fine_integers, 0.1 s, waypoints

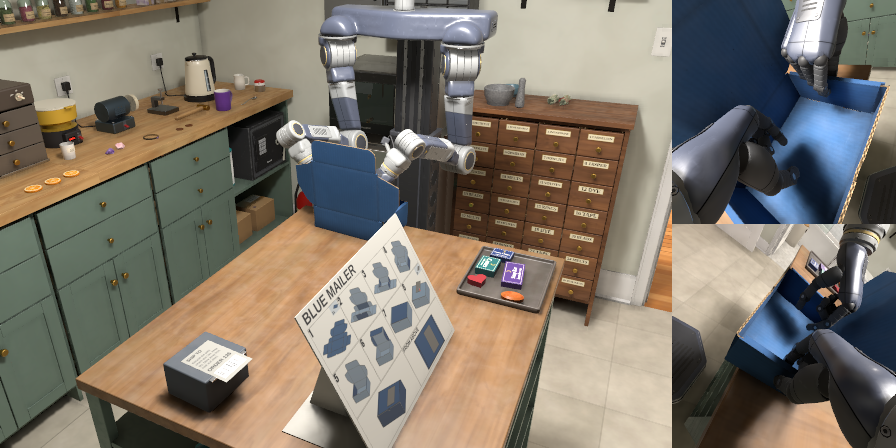R 379 -95 933, 0 1 -100, 5 100 1, 0, tips 17 45 123, 17 62 123, 7 45 62, -11 43 56, -22 42 51. L 388 48 944, -15 -13 -98, -76 65 3, 19, tips 15 -23 124, 15 -71 125, 6 -43 74, -10 -41 65, -22 -39 59. Base. Camera 1812 741 1685, -78 -44 -45, -48 88 -2
37875,-9540,93294,793,31373,149,0,1671,4456,12303,1731,6189,12294,681,4536,6239,-1051,4265,5634,-2186,4152,5103,38791,4787,94437,12382,-26805,846,1943,1457,-2279,12395,1505,-7123,12517,619,-4321,7351,-963,-4055,6538,-2154,-3930,5905,0,0,0

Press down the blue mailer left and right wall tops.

37991,-9421,92402,759,31394,110,0,2063,8141,9986,2109,3175,10754,679,4444,6368,-1073,4285,5621,-2094,4106,5224,39111,7894,98564,7996,-29058,548,1970,1482,-2312,12400,1492,-7121,12517,614,-4334,7472,-965,-4059,6553,-2152,-3931,5980,7,-6,-2
